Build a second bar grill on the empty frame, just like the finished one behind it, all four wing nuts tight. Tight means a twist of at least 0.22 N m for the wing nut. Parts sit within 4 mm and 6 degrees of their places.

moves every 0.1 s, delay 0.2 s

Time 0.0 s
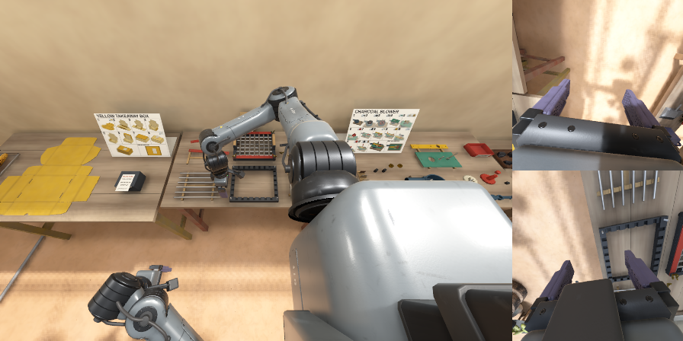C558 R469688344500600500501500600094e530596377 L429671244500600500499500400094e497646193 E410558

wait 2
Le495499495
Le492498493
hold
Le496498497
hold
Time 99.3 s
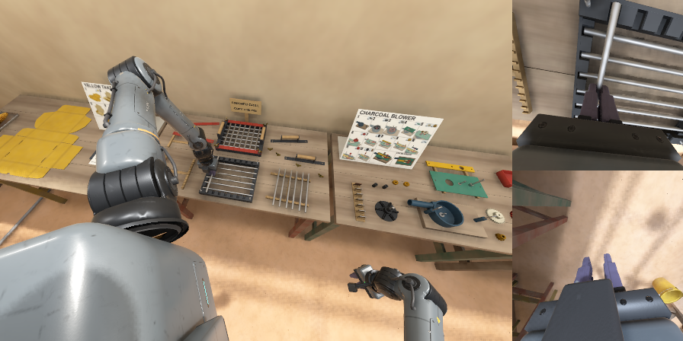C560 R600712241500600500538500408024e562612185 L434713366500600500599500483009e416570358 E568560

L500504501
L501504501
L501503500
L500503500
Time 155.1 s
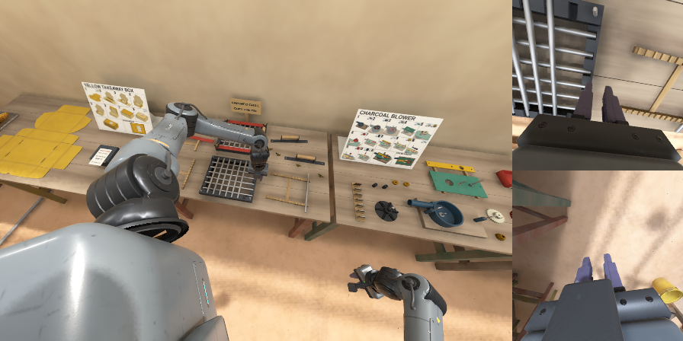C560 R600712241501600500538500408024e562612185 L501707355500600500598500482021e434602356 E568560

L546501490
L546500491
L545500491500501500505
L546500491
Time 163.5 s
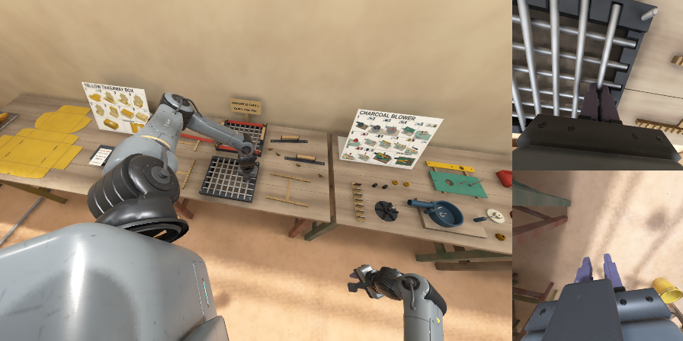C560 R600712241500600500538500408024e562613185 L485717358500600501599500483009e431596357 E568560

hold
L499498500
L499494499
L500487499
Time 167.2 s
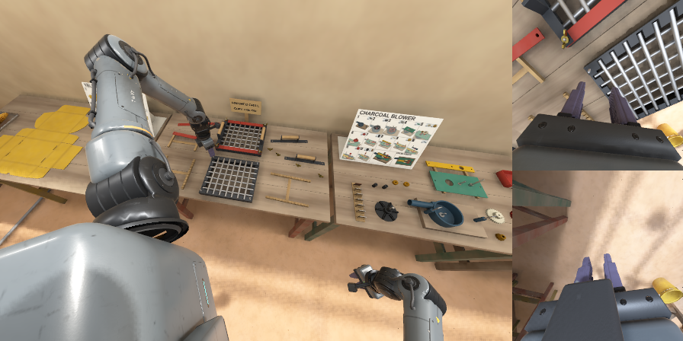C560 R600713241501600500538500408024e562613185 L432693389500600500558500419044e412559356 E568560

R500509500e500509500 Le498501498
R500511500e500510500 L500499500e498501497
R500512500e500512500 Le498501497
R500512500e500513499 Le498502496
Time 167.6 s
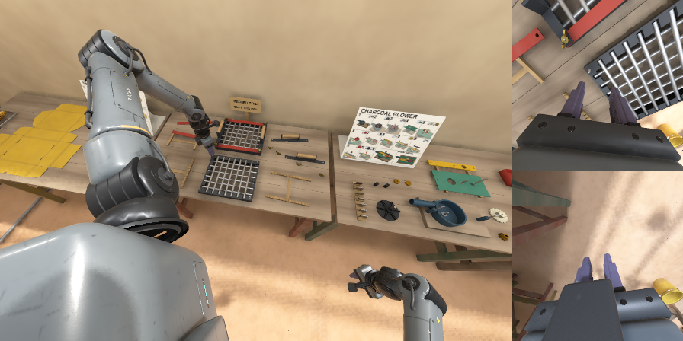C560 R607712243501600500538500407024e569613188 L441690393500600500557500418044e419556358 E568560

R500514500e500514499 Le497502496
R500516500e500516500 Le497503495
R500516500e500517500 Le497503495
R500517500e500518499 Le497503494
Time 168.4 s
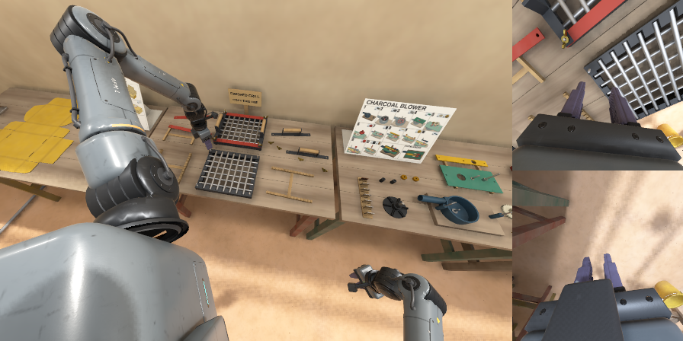C560 R604712242500600500538500408024e567612187 L437675392500600500558500418044e414544353 E568560

R500521500e500520501 Le497505492
R500522500e500521501 Le498506492
R500523500e499522501 Le498506492
R500523500e499521501 Le498506492
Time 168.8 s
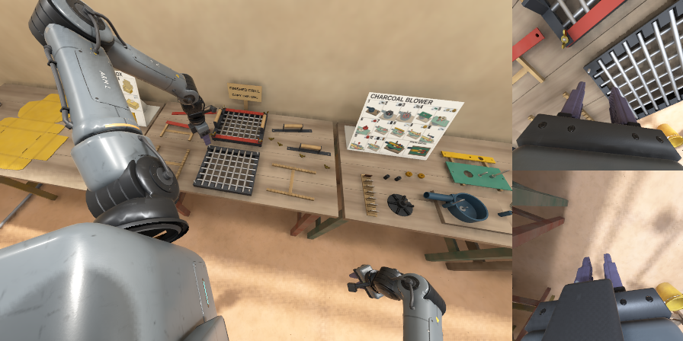C559 R601711243500600500537500407024e563612189 L435666394500600500557500418044e410537353 E568560

R500523500e499521501 Le498506491
R500521500e500521500 Le498507491
R500521500e500521500 Le498507491
R500520500e500521500 Le498508491
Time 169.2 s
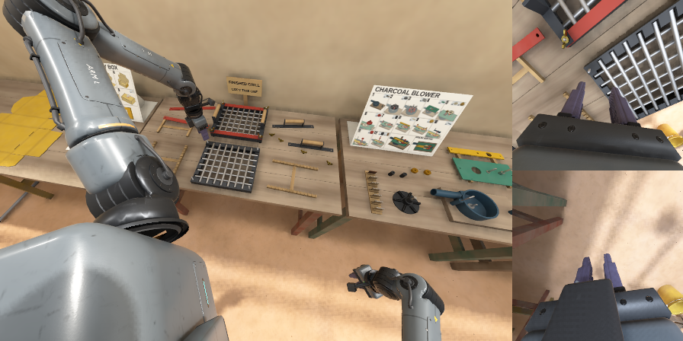C560 R603712242500600500537500407024e564611188 L437656393500600500557500418044e411530348 E568560

R500520500e500521500 Le498508491
R500520500e500520499 Le499508491
R500521500e500520500 Le499508491
R500520500e500520500 Le499508490
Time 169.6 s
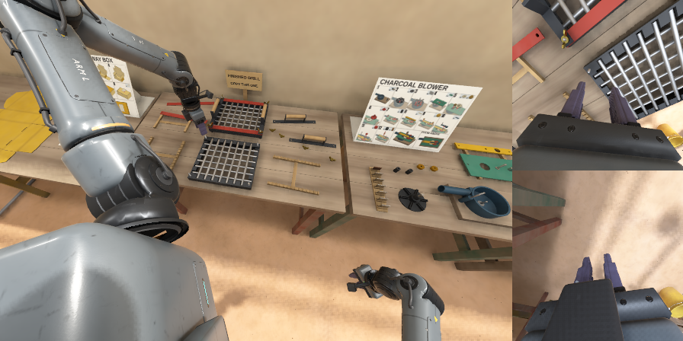C560 R600714240500600500538500408024e562613186 L433649390500600500558500418044e407526340 E568560

R500520500e500520500 Le500508490
R500520500e500520499 Le500509490
R500520500e500520499 Le500510490
R500519500e501520499 Le500510490
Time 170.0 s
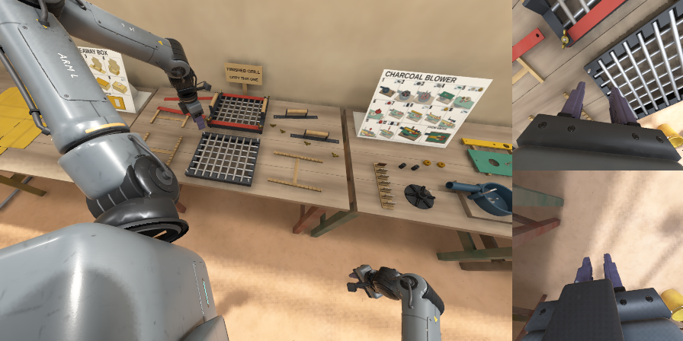C560 R599716242500600500538500407024e560615187 L432642392500600500557500418044e406523339 E568560

R500517500e501520498 Le500510490
R500516500e501519497 Le501510490
R500515499e501518498 Le501509491
R500514500e500515499 Le501508493
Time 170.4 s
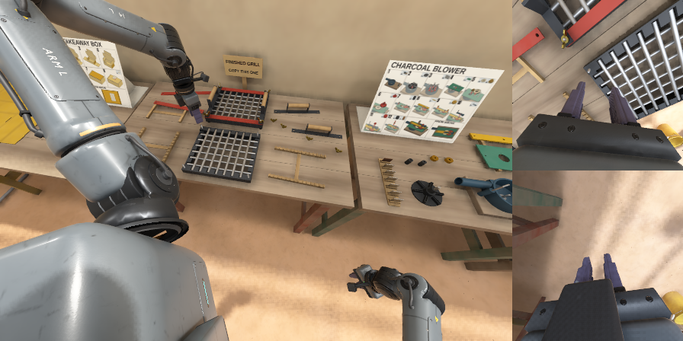C560 R603713240500600500538500408024e565612185 L435630389500600500558500418044e409516332 E568560

R500513500e500513500 L500501500e501507494
R500512501e500511501 Le501506495
R500510500e500510501 Le501506496
R500509500e500509500 Le500505496
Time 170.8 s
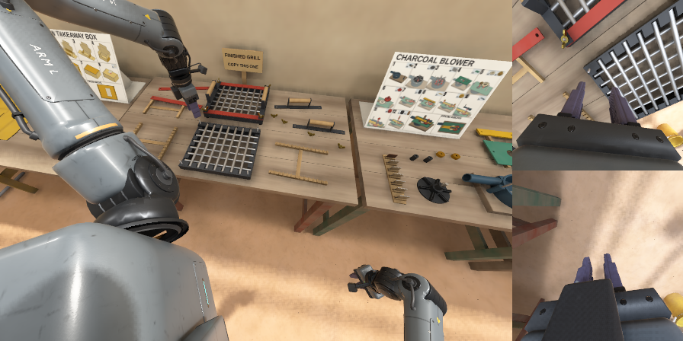C560 R604712240500600500538500408024e566612184 L437623389500600500558500418044e411512328 E568560

R500508500e500508500
R500506500e500506500
R500504500e500504500
hold
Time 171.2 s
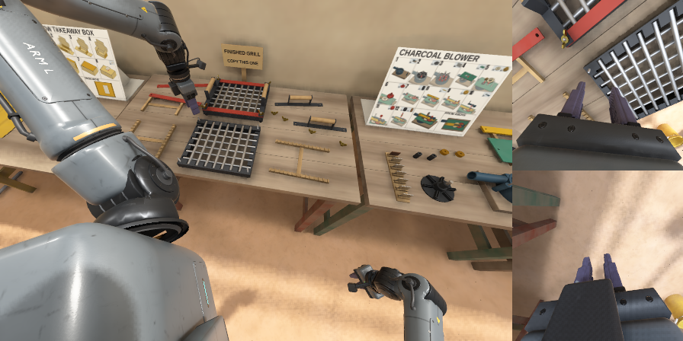C560 R602717239500600500537500407024e564617184 L435624390500600500557500418044e409516327 E568560

R500502500
R500501500
hold
L500501500
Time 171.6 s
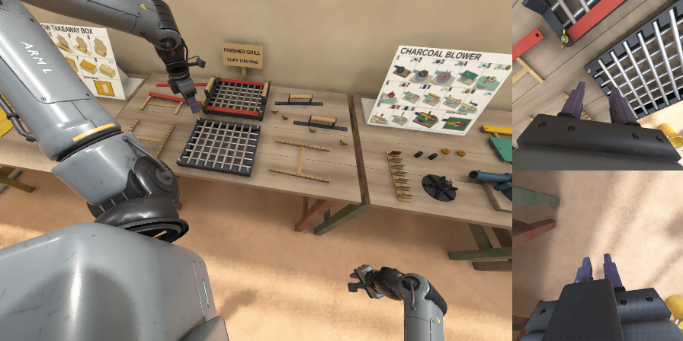C560 R602716241501600500538500407024e564616186 L435622391500600500558500418044e409514328 E568560

hold
hold
L498501503500502500500
L496501507500504500500e497506503
L492502514500507500500e495510507
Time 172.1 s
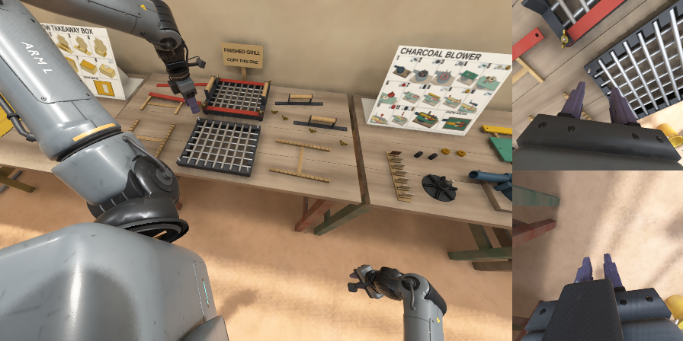C560 R602716242500600500538500407024e564616186 L435623391500600500557500418044e409514328 E568560

L488502520501510500500e501509511
L484503526500513500500
L482505529500516500500
L482505530501517500500
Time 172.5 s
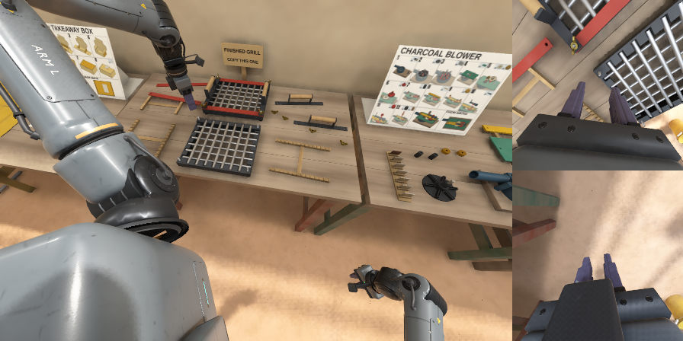C560 R602716242500600500538500407024e564616186 L431623399500600500546500411044e409517331 E568560

L482504530501516500500
L481504529500516500500
L481504529500516500500
L482504530501516500500
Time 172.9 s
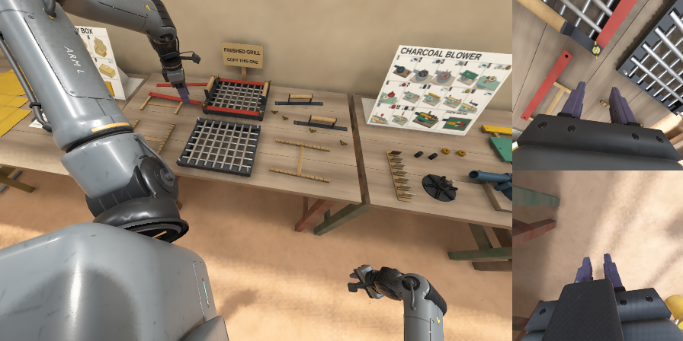C560 R602716242500600500538500407024e564616186 L424625410500600500526500403044e414521339 E568560

L482505530501516500500
L482506529501516501500
L482506528501516501500
L482507527500515500500
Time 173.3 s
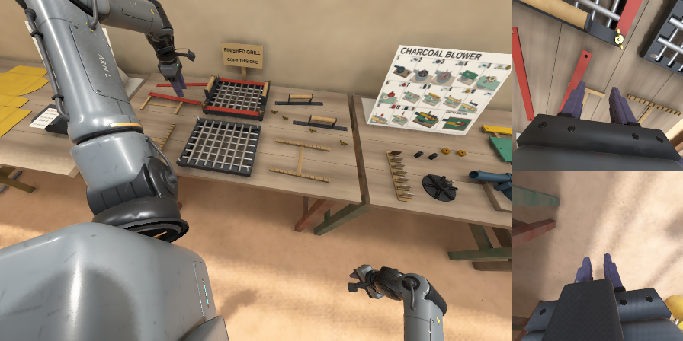C560 R602716242501600500538500407024e564616186 L414627425501600500498500400044e420528347 E568560

L483508524500514500500
L488511518501510500500
L493515511501506500500
L496519506
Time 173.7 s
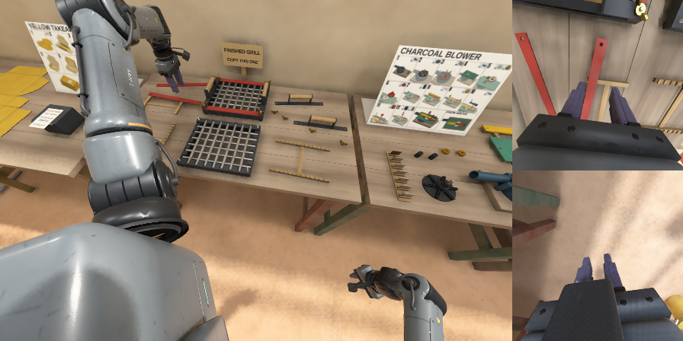C560 R602716242500600500538500407024e564616186 L407630436500600500476500403044e424539355 E568560

L499520502
L500516501
L500511500
L500506500
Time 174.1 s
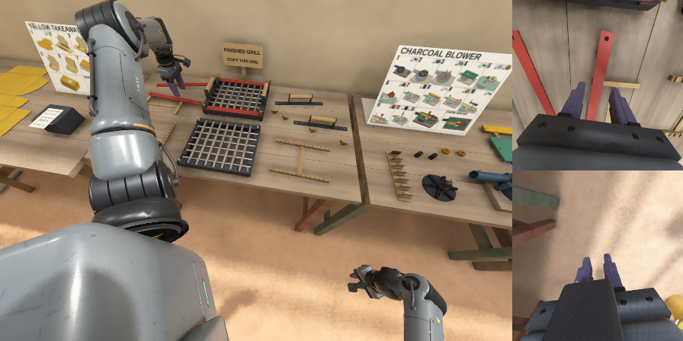C560 R602716241500600500538500407024e564616186 L406638438500600500473500404044e424547358 E568560

hold
L500500500
hold
L500500500500500500503
L500502500
L500504500500500500494
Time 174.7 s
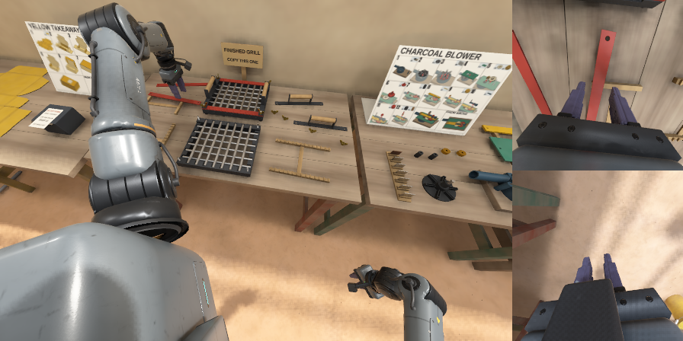C560 R602716242500600500538500407024e564616186 L406641438500600501473501404044e424549358 E568560

L500505500
L500506499500500500489
L501506499
L501506500500499500497
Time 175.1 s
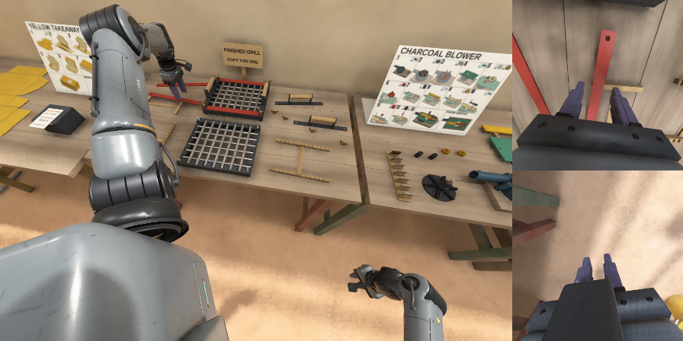C560 R602716242500600500538500407024e564616186 L406642438500600501473501404047e424549358 E568560

L500505500
L500505500
L501505500
L500506500
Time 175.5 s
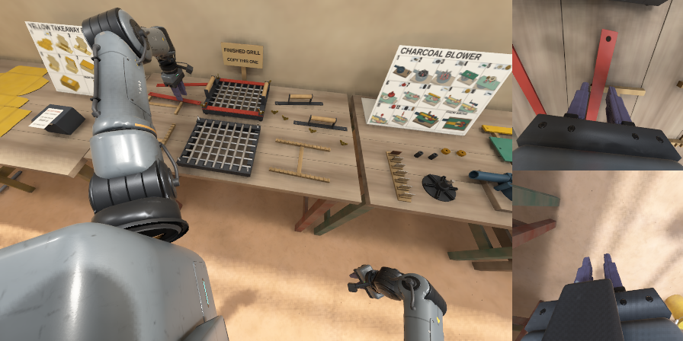C560 R602716242500600500538500407024e564616186 L406645438500600500474501403033e424551359 E568560

L500506500
L500505500
L500503500
L500502500
